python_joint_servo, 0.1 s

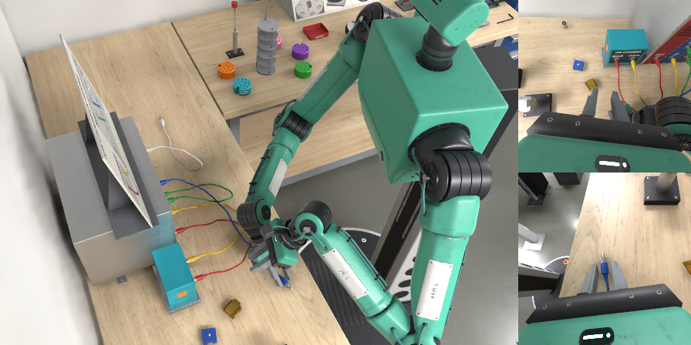R joints 30 2 -63 85 63 -74 -60, 388 199 16, -33 58 -75, 87 50 1, 25. L joints 9 35 -28 138 11 -95 43, 477 221 175, 62 1 -78, 1 -100 0, 25. Torso joints 780. Base. Camera 611 824 1327, -13 -60 -79, -99 17 4
right.servo_j([0.518, 0.035, -1.097, 1.478, 1.091, -1.290, -1.054])
right.gripper.move(0.025)
left.servo_j([0.151, 0.604, -0.493, 2.408, 0.193, -1.655, 0.757])
left.gripper.move(0.025)
torso.move(0.780)
base.move(0.000, 0.000, 0.000)

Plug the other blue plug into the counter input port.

right.servo_j([0.517, 0.034, -1.100, 1.473, 1.086, -1.287, -1.056])
right.gripper.move(0.000)
left.servo_j([0.152, 0.605, -0.492, 2.407, 0.196, -1.655, 0.756])
